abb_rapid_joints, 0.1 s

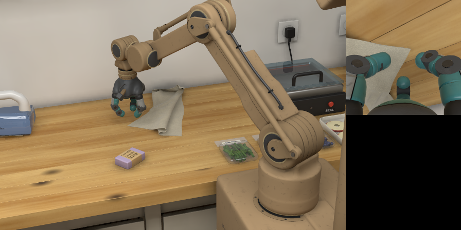R joints 64 49 120 0 90 -8, 323 -597 61, 0 0 -100, 55 -83 0, 40, tips 0 -31 119, 26 15 119, -27 15 120. Torso joints 52. Camera 590 1119 885, -21 -87 -44, -97 25 -4
MoveAbsJ [63.8,48.8,120.2,-0.1,89.9,-7.5], vmax, fine, tool0;
g_MoveTo 40.2;
Set_thumb [0.0,-30.6,119.4];
Set_index [26.1,15.1,119.4];
Set_middle [-26.7,15.4,119.8];
Set_torso [52.3];

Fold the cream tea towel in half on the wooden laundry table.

MoveAbsJ [64.1,49.7,121.1,0.0,89.9,-7.9], vmax, fine, tool0;
g_MoveTo 42.2;
Set_thumb [0.0,-32.6,119.4];
Set_index [28.1,16.0,119.4];
Set_middle [-27.7,16.4,119.8];
